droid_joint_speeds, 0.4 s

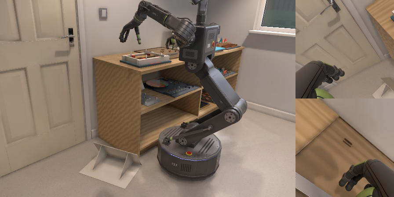R joints 116 85 -115 114 68 -62 44, 455 -413 896, 0 0 -100, 99 -16 0, 40, tips 15 19 124, 24 74 126, 6 75 125, -9 40 65, -21 39 59. L joints 67 121 -38 125 110 -72 14, 282 431 1057, 0 0 -100, -100 0 0, 96, tips 15 12 123, 21 -106 124, 4 -106 125, -13 -107 122, -28 -104 102. Torso joints 321. Base. Camera -586 1580 1254, 50 -78 -37, -83 -55 3

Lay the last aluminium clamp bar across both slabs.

[-0.04, 0.00, -0.02, 0.00, -0.04, 0.05, 0.02, 0.58, 0.000, 0.000, 0.000, 0.000, 0.000, 0.000, 0.000, 0.000, 0.000, 0.000, 0.000, 0.000, 0.000, 0.000, 0.000, 0.00, 0.00, 0.00, 0.00, 0.00, 0.00, 0.00, 0.00, 0.000, 0.000, 0.000, 0.000, 0.000, 0.000, 0.000, 0.000, 0.000, 0.000, 0.000, 0.000, 0.000, 0.000, 0.000, 0.000, 0.000, 0.000, 0.000]
